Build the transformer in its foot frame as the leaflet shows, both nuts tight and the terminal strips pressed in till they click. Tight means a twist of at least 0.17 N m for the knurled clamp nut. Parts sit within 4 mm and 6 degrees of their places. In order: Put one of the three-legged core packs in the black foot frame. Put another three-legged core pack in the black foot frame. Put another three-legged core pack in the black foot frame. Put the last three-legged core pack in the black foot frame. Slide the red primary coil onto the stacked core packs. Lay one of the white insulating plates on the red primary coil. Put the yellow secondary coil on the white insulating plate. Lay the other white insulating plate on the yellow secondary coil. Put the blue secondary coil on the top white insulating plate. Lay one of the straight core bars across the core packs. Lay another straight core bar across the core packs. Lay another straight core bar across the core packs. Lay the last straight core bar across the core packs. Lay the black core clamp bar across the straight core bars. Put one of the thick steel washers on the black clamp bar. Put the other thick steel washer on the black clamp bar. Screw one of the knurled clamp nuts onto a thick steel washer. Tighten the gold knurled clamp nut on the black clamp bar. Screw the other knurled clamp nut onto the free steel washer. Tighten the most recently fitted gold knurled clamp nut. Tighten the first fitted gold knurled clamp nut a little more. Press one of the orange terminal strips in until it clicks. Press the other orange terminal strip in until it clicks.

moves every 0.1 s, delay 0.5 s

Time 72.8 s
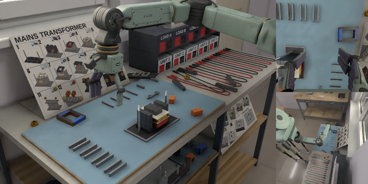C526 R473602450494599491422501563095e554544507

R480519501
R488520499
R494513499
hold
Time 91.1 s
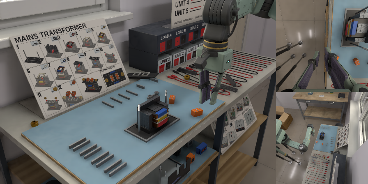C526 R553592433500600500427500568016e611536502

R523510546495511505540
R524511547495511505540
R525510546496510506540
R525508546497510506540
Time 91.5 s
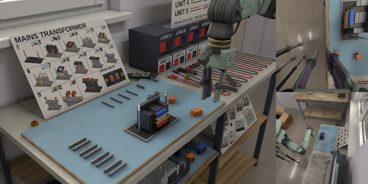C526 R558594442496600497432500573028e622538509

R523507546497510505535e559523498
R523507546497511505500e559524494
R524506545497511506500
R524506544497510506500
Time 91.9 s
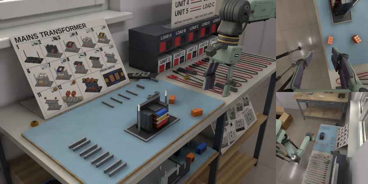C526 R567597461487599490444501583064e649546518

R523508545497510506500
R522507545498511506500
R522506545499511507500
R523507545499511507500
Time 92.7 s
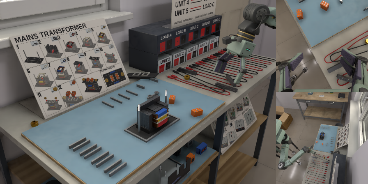C526 R588604500466593488472502596108e697564510

R515512526500504502500
R510514518
R507515513
R504511508
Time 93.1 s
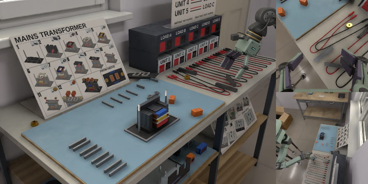C526 R598607519453588493488502599107e712573500

hold
hold
hold
hold
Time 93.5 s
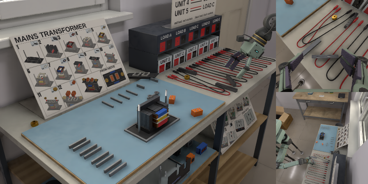C526 R605613530447585496497503600107e717579494

hold
R499500500
hold
hold
hold
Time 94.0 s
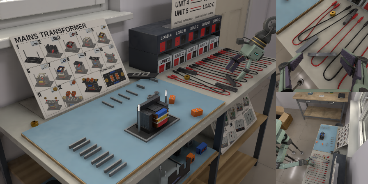C526 R606615532448585497497502600107e717580494

R498503500501500501500
R496507499501499503500
R497511500
R499511500
R500506500
R500502500
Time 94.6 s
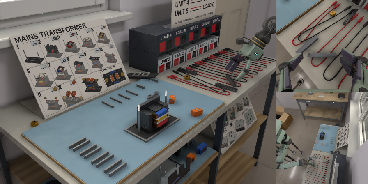C526 R605615532448585497497502600108e717580494

hold
R500500500500500500460
R500500500500500500460
R500500500500500500460
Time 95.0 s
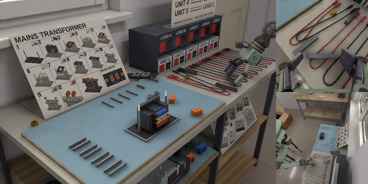C526 R604620532445584497496501600108e717583493

R500500500500500500460
R500500500500500500490
R500500500500500500490
R500500500500500500490
hold
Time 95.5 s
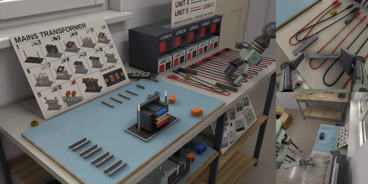C526 R604620532445584497497501600101e717583493

R499499500
R498490498
R496481495e497494505
R490479489
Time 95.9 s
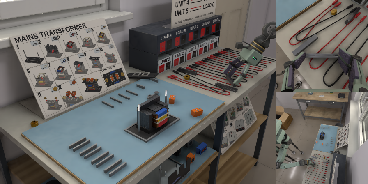C526 R604620532445584497496501600096e717583493

R484484484500501500500
R479486481500504500500
R476487478500508500500
R472487472500510500500
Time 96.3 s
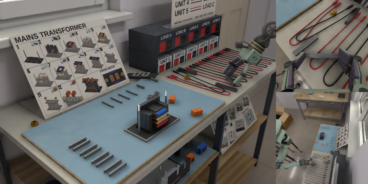C526 R604618532445584497497501600095e717583493

R467487465500509500500
R464486462500508500500
R464486462500508500500
R465487465500508500500e458489523
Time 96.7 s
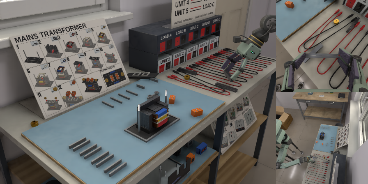C526 R598611526446584499499501600095e714579497

R465487466500508500500
R464488466500509499500
R465488466500508499500
R465488464500508500500
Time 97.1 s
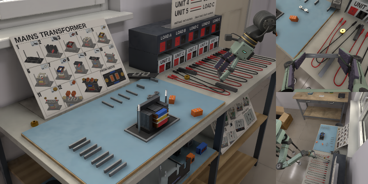C526 R584605512447584506513501599095e705574505

R464488462500508500500
R465488463500509500500
R466487465500508500500
R466487465499508500500
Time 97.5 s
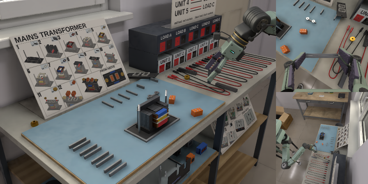C526 R569600497449585513526500597095e684567515

R463487463499508500500
R463488464500508500500
R464489466500509500500
R465489465500510500500
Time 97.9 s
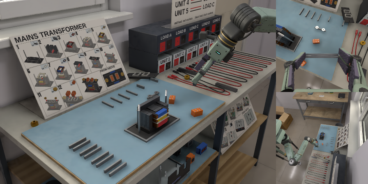C526 R553595481452585520538500593095e656559519

R466489465500511500500
R466490466500510500500
R467493466500509500500e456484463
R474506472500507500500e468484469
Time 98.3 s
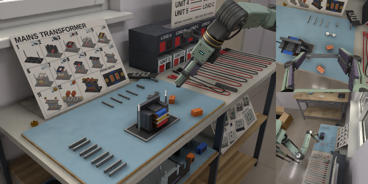C526 R538590466455586525549500587095e629552514

R483518480500504501500e480495480
R492524491499502501500
R498523499
R501514502
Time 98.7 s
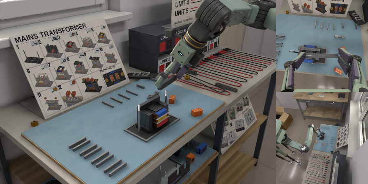C526 R523585451460586531562500579095e605545501

hold
R501500500
R500500500
hold
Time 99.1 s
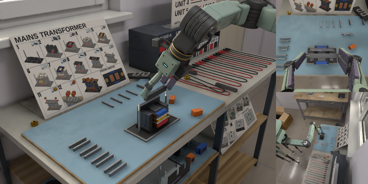C526 R515591442463586534568500573095e595543491

R499501501
R498503501
R497504501
R497504501501500500500
R498504501
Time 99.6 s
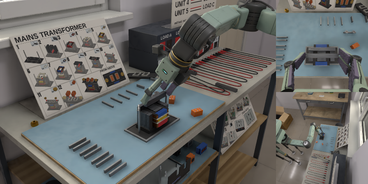C526 R515595442463587534568501574095e595545492

R499504500
R499504500
R498504500
R498504501
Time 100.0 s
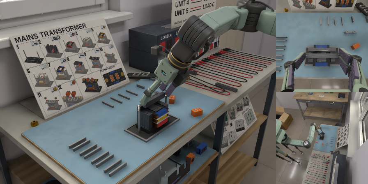C526 R514596443463587534568501574095e595546492

R498504501
R498504501
R499504501
R500504501
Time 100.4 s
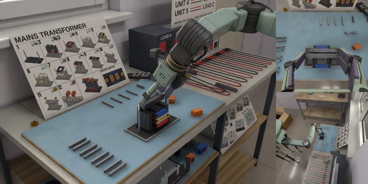C526 R513598443463586534568500574095e594546491

hold
R500502500
R500500500
hold
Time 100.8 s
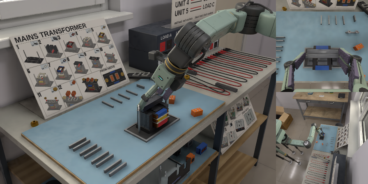C526 R512600444463586534568500574095e594547491

hold
hold
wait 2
R499500501
hold
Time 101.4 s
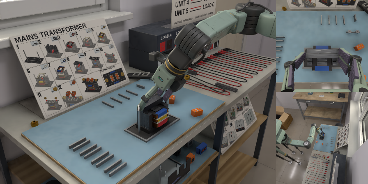C526 R512600444463586534568500574095e594548491

R499500501500501499500
R499500501500501499514
R499500501500501500504
hold
hold
R499499500
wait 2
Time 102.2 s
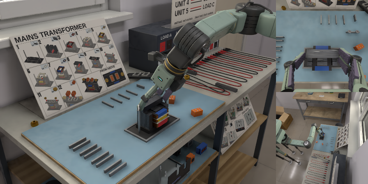C526 R512600444464587534568500574096e594548491

hold
R500498499
R503491496
R507481492
R510474491500501500500
R510473496500503500500
R511481515500505500500
R512490535500507500508
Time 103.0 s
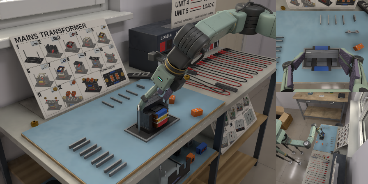C526 R512600444464587534568499573099e594548491

R514499546500516500500e521490517
R515505547500524500500e517485511
R517508547500525499500e516488510
R519509548500522499500e520487512
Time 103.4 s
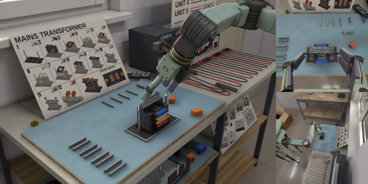C526 R516591441464586535569500572100e594543491

R518510550500519500500e522489513
R517511551500518500500
R518511552500518500500
R518510551500518500500
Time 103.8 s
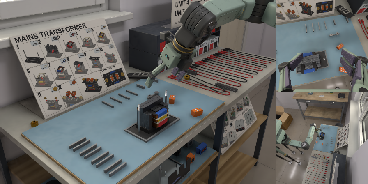C526 R522589459472586542584501555108e603538497

R518509551501518499500
R518508551501517499500
R516508551500517500500
R515509550500517500500
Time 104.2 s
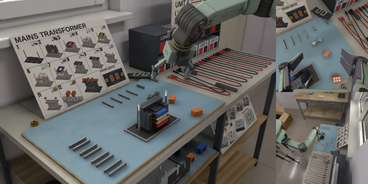C526 R530593480486587548596500527108e612535503

R516511550500518500500
R517511550501518500500
R519511551501517500500
R520511553501517500500
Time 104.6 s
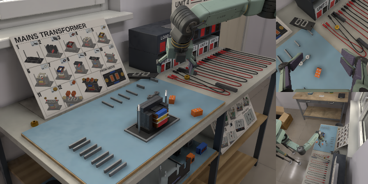C526 R538598502500586550600500501108e620537508

R519512552500518500500
R517512549500519501500
R514510541501519501500
R513509533501518500500
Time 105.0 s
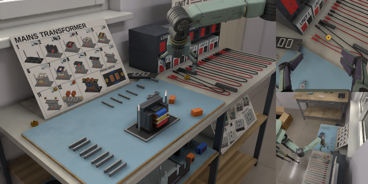C526 R544602524513587548597500474108e625540511

R511510528501511500500
R510513525
R509515520
R508515514
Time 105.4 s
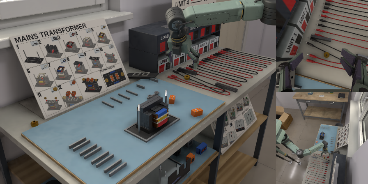C526 R553607546525587542586500449108e627544512

R505510506
R502504502
hold
hold
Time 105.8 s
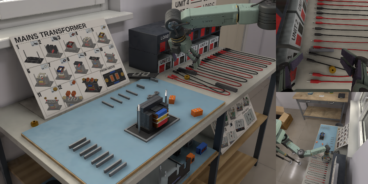C526 R558612559532587538576500435108e625548512

R500504499
R500508498
R501511498
R501510499500501500500
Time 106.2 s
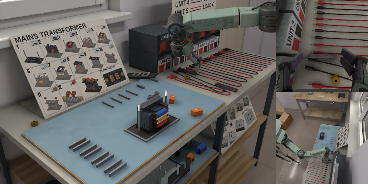C526 R560616563532587538576500436108e626551513

R501507499
R500503499500500500460
R500500500500500500460
R500499500500500500460
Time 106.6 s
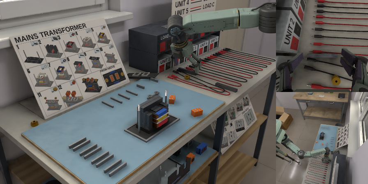C526 R560618562532587539577500436108e626551513

R500500500500500500460
R500500500500500500460
R500500500500500500490
R500500500500500500490
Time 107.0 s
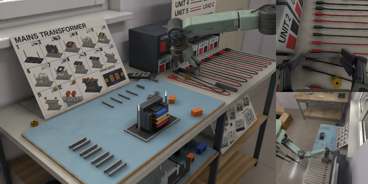C526 R560621562532587538576500435107e626553513

R500500500500500500490
R500499500
R501489500
R501478500500499500500
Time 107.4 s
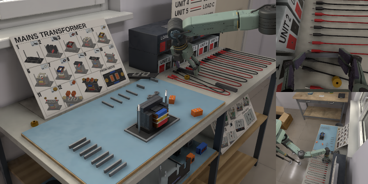C526 R560620562532587538576500435096e626553513

R499472495500497500500
R495471487500494500500
R490475473500491499500
R486480462500489499500
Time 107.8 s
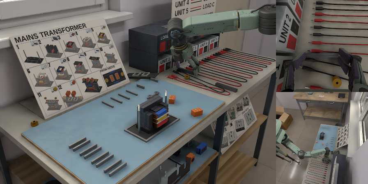C526 R560620562532587538576500435095e626553513

R482485454500483500500
R482488452499479500500
R482489453499479500500e501492499
R482490453499481500500e497495498
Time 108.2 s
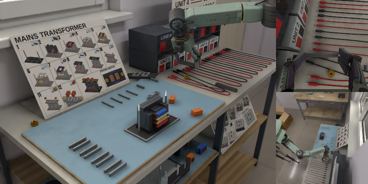C526 R559609558530586541580501440095e628547513

R482491452499483499500
R483491451500484500500
R482491450500484500500
R482492451499484500500
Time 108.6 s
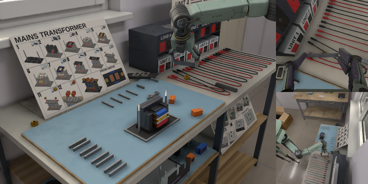C526 R552602539518586547593500463095e631541513

R480492450499484500500
R480491450500484500500
R481491449500484500500
R483491449499484500500
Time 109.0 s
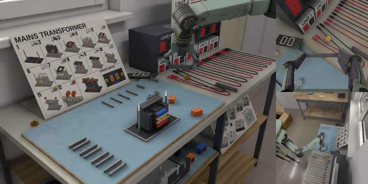C526 R545598518506586550599500488095e628538512

R483491449499484500500
R482490452500484500500
R481489451500484500500
R482489451500483500500
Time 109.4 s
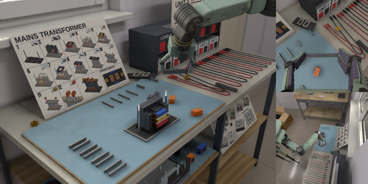C526 R536595497494586550599500512095e621535508

R483490450500481500500
R485492451500479500500
R484494451499480500500
R483497454499483500500
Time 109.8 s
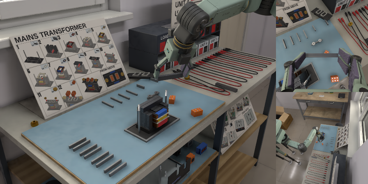C526 R529591475483587547594500535095e612533502

R487508465500487500500
R492519476500491501500
R496523488499495501500
R499522496
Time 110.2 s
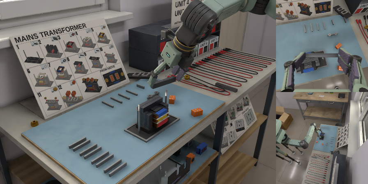C526 R521587454470587540580499560095e603531495

R500514499
hold
hold
hold
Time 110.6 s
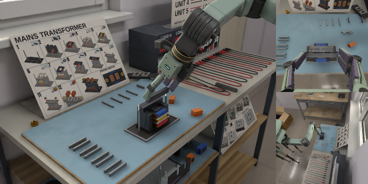C526 R516592440464587534568500573095e596533489

R500500501
hold
hold
R501500500
hold
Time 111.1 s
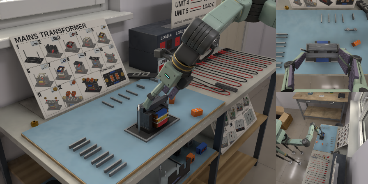C526 R516597440463587534568500574095e595536489

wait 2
R499501501
R499502502
R498504502
R498504502
R498504502
R499503503
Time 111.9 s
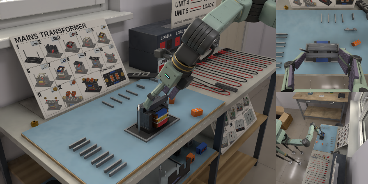C526 R516597440463587534568500574095e595536490

R499504503501501500500
R498504502
R498503501
R499502501
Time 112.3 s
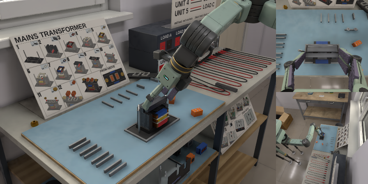C526 R516598441463587534568500574095e595537490

R500502501
R501503501500500500500
R500500500
hold
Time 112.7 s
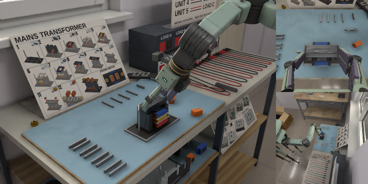C526 R515600442464586535568499573095e595538490

R500500500
hold
hold
hold
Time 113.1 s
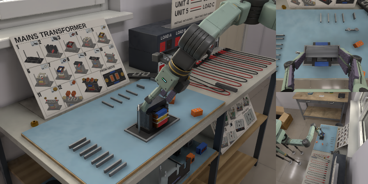C526 R515600442463586534568500573095e595538490

R500499501
hold
R500499501
R500499501500500500514
R500499501500500500504
hold
R500500500
